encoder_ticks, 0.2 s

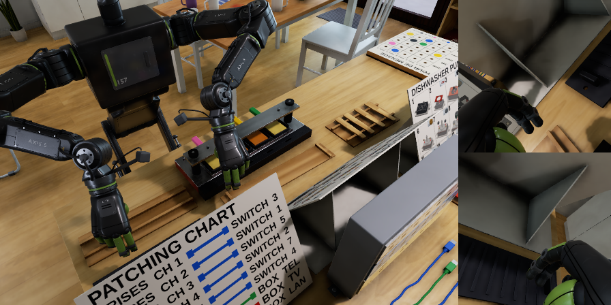R joints 108 42 -115 94 66 -63 75, 595 -231 92, 0 0 -100, 97 -25 0, 37, tips 15 21 125, 24 73 125, 6 73 125, -10 40 66, -21 39 59. L joints 110 25 -116 93 74 -52 64, 575 60 100, 0 0 -100, -97 23 0, 38, tips 15 -21 124, 24 -73 125, 6 -73 126, -10 -40 66, -22 -39 60. Torso joints 405. Base. Camera 1068 -205 767, -61 34 -71, 53 85 -5
3278,2523,739,3114,2801,1337,2902,37,15,21,125,24,73,125,6,73,125,-10,40,66,-21,39,59,3302,2332,731,3101,2888,1462,2781,38,15,-21,124,24,-73,125,6,-73,126,-10,-40,66,-22,-39,60,405,0,0,2048

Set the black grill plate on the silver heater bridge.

3242,2570,743,3013,2862,1458,2671,37,15,21,124,24,73,125,6,73,125,-10,40,65,-21,39,59,3267,2205,740,2978,2886,1424,2848,37,16,-20,124,24,-74,125,6,-73,126,-10,-40,66,-21,-39,60,405,0,0,2048
